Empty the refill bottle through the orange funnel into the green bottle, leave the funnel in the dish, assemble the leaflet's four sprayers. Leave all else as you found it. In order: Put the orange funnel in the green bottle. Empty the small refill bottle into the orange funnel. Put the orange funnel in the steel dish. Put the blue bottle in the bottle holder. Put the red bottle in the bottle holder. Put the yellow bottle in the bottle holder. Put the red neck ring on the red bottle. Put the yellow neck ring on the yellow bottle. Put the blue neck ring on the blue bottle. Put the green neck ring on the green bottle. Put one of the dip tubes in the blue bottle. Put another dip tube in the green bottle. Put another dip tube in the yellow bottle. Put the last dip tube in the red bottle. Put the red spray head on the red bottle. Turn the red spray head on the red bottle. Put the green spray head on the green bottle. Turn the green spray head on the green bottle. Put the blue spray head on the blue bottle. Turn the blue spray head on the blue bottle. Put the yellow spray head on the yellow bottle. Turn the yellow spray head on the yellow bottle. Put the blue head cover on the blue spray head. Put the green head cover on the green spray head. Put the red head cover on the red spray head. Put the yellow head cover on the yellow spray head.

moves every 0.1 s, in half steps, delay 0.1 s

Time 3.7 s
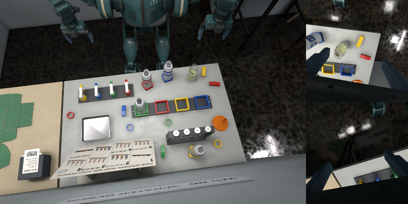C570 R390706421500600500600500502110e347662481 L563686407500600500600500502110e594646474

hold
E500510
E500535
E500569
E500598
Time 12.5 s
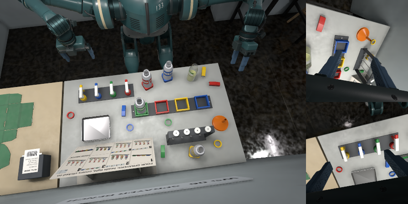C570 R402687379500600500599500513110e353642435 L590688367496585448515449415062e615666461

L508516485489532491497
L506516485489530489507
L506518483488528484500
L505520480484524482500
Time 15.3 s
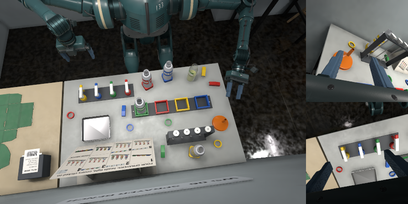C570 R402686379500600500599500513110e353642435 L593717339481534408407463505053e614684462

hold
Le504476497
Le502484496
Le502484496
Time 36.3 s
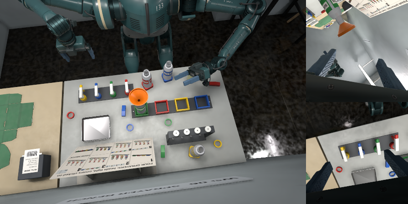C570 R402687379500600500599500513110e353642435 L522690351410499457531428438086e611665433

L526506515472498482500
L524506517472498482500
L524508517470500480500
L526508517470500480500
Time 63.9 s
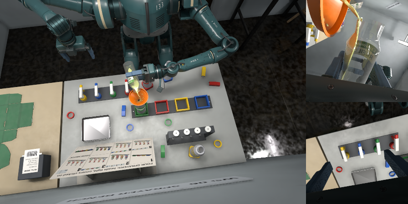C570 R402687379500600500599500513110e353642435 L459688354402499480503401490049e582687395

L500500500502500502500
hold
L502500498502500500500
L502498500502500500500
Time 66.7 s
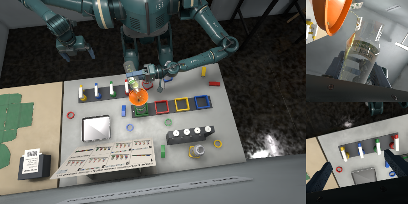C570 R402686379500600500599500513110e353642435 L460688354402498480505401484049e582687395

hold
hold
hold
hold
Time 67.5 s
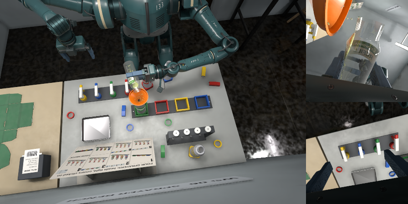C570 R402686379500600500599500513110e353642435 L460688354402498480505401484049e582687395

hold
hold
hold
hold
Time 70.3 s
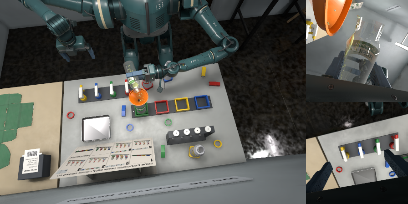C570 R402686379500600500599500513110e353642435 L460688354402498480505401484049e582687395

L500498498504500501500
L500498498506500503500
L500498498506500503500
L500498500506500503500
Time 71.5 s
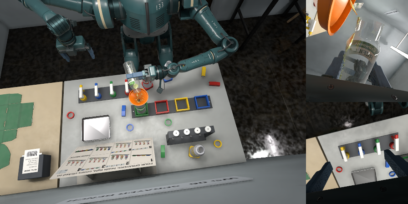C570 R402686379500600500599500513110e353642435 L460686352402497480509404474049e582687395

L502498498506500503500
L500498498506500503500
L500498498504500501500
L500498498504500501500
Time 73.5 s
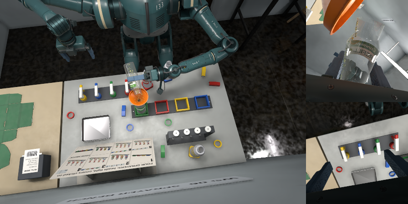C570 R402687379500600500599500513110e353642435 L461684349403493478516412455049e582687395

L501498496506500501500
L501498496
L500498498504500502500
L502496498506500503500
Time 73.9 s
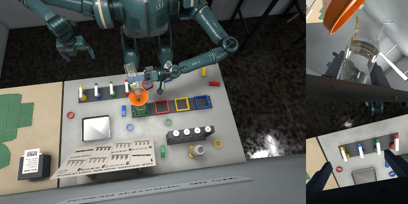C570 R402687379500600500599500513110e353642435 L461684349403493478517414452049e582687394

L501496496508500503500
L501496496506500503500
L500498498506500503500
L500498498506500501500
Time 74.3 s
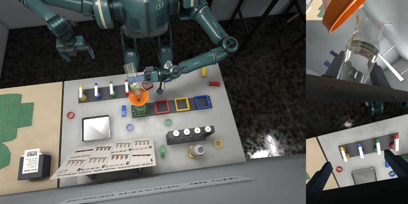C570 R402687379500600500599500513110e353642435 L461683348403492478519417448049e582687394

L501498496506500501500
L501498496504500502500
L500498498506500503500
L502498498506500503500
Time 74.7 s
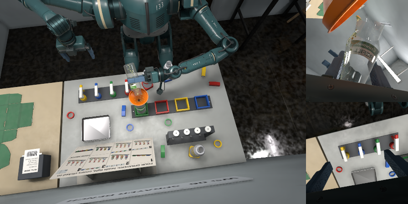C570 R402687379500600500599500513110e353642435 L462683347403492478520419445049e582687394

L502498498506500501500
L502498496506500501500
L501498496506500503500
L501500496506500503500
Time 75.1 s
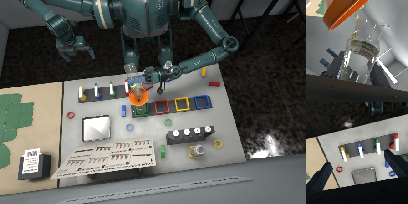C570 R402686379500600500599500513110e353642435 L462682347403492477520422441049e582686394

L500498498506500503500
L500496498
L501498496504500501500
L501498496506500501500
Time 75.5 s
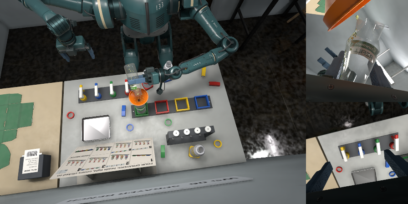C570 R402686379500600500599500513110e353642435 L462682346403491477522424438049e582687394

L502498496506500503500
L502498496506500503500
L502498496506500503500
L501498496506500503500
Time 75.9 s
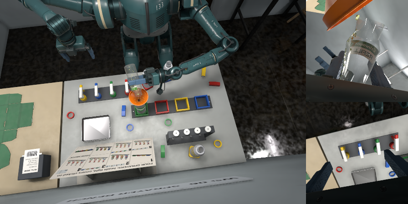C570 R402686379500600500599500513110e353642435 L462681345403490477523427435049e582686394

L501498496506500501500
L501498496506500501500
L501498496506500503500
L501500496506500503500
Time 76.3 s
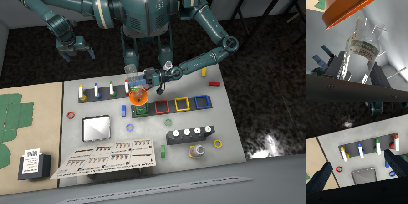C570 R402686379500600500599500513110e353642435 L463681345403490476524431432049e582686394

L502498496506500503500
L502498496506500501500
L502498496506500501500
L500498498506500503500
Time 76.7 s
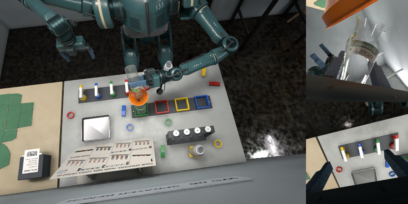C570 R402686379500600500599500513110e353642435 L463681344404490476525434429049e582686394

L500498498504500502500
L501498496504500502500
L501498496506500503500
L502500496506500501500
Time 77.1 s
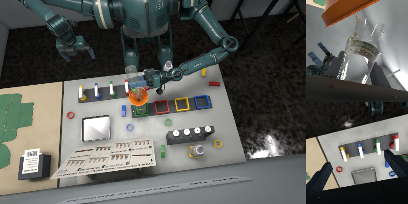C570 R402686379500600500599500513110e353642435 L463680343404489475526437427049e581686394

L502500496506500501500
L501498496506500503500
L500498498506500503500
L502498496506500501500
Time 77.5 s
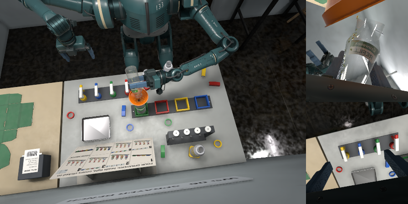C570 R402686379500600500599500513110e353642435 L463680342404489475527441424049e581685394

hold
L500500498
hold
hold
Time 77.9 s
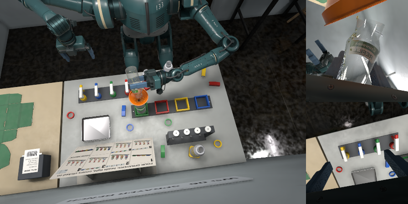C570 R402687379500600500599500513110e353642435 L464680342404489475527442423049e582685394

hold
hold
hold
hold
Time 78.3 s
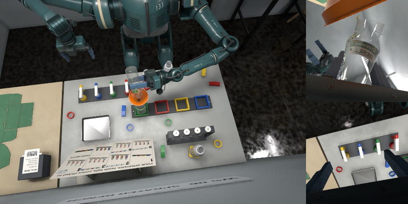C570 R402686379500600500599500513110e353642435 L464680342404489475527442423049e581685394

hold
hold
hold
hold
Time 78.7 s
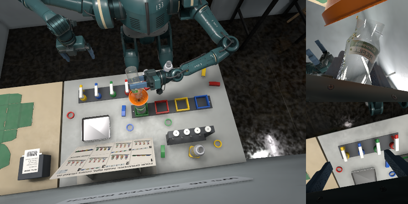C570 R402686379500600500599500513110e353642435 L464680342404489475527442423049e581685394

hold
hold
hold
hold
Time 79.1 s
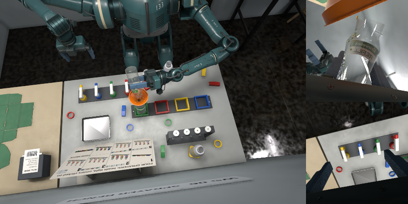C570 R402686379500600500599500513110e353642435 L464680342404489475527442423049e581685394

hold
hold
hold
hold
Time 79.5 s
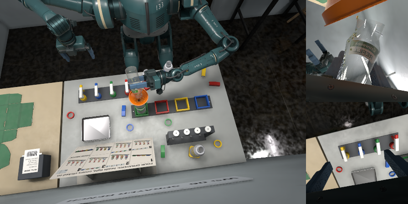C570 R402686379500600500599500513110e353642435 L464680342404489475527442423049e581685394

hold
hold
hold
hold
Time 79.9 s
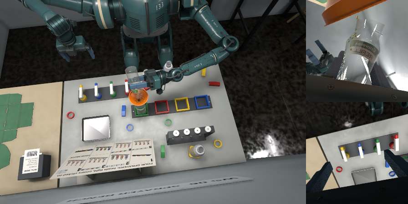C570 R402686379500600500599500513110e353642435 L464680342404489475527442423049e581685394

hold
hold
hold
hold
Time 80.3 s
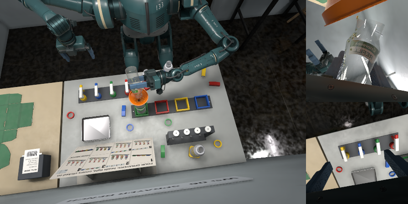C570 R402686379500600500599500513110e353642435 L464680342404489475527442423049e581685394

hold
hold
hold
hold
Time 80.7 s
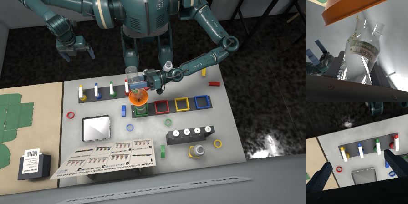C570 R402686379500600500599500513110e353642435 L464680342404489475527442423049e581685394

hold
hold
hold
hold
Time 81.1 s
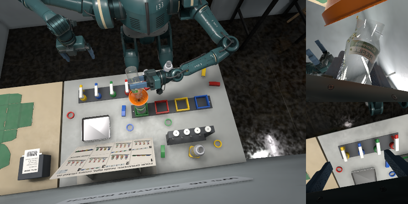C570 R402686379500600500599500513110e353642435 L464680342404489475527442423049e581685394

hold
hold
hold
hold
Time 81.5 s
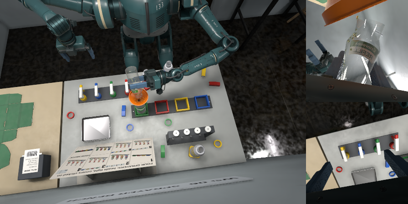C570 R402686379500600500599500513110e353642435 L464680342404489475527442423049e581685394

hold
hold
L500500502498500500500
L499500504494500499500
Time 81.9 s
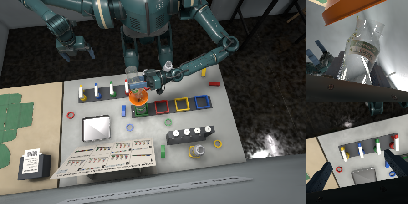C570 R402686379500600500599500513110e353642435 L464680342404489475527442423049e581685394

L497502508488500496500
L497502510485500494500
L494502513481500493500
L494502515477500493500
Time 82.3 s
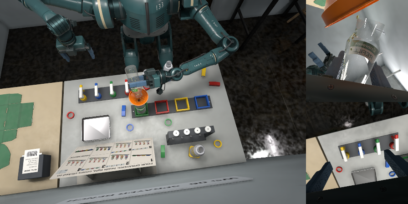C570 R402687379500600500599500513110e353642435 L463680344404490476525435429049e582685394

L494504517473500490500
L496504516471500490500
L496504516471500490500
L494504515473500490500
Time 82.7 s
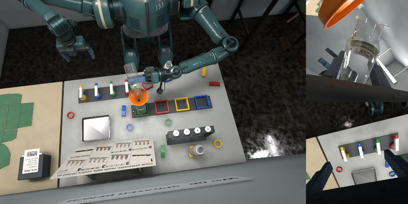C570 R402686379500600500599500513110e353642435 L462681347403491477520420443049e582686394

L494504515473500490500
L494506515471500490500
L494508513471500490500
L494510513473500488500
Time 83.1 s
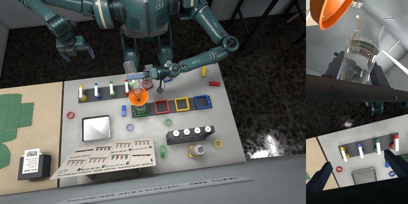C570 R402686379500600500599500513110e353642435 L461682350402494479514409461049e582686394

L496510514473500488500
L498508512473500490500
L497510510473500490500
L495510509473500490500
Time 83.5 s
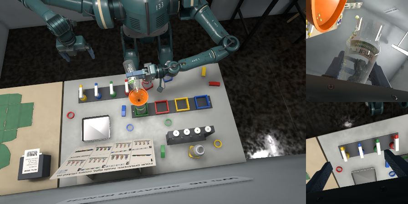C570 R402686379500600500599500513110e353642435 L460684353402497480507402480049e582685394

L495508509471500490500
L497508508471500490500
L497510506471500490500
L497510506473500490500
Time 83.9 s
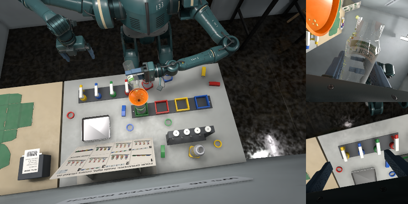C570 R402686379500600500599500513110e353642435 L459686355402500480500400501049e582685394

L497510506473500490500
L499508506473500488500
L499508506473500488500
L499506504471500490500
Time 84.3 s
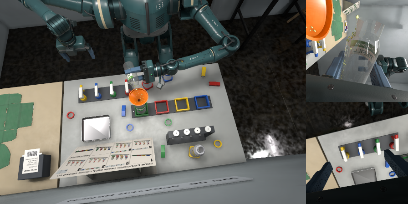C570 R402686379500600500599500513110e353642435 L459688356402504480492403522049e582684394

L499504504471500490500
L499502506473500490500
L497498506473500490500
L499498506473500490500
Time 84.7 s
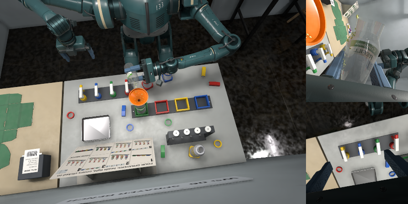C570 R402686379500600500599500513110e353642435 L458689357403506479485410541049e583682394

L501496506471500490500
L507494505471498488500
L519494507473498488500
L533492506473498488500
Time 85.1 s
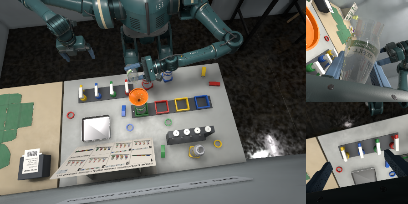C570 R402687379500600500599500513110e353642435 L459688358403509476478422559049e583677394

L549490508473496488500
L563486510473494488500
L573486511473494488500
L579484512471492488500
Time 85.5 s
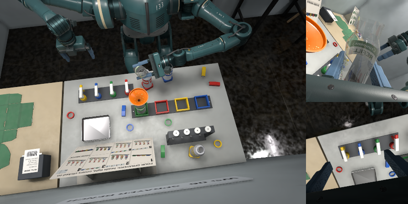C570 R402687379500600500599500513110e353642435 L471686360405512471470437572049e591670400

L579486510474492486500
L580486508474494486500
L580490508475494489500
L579494512477494489500
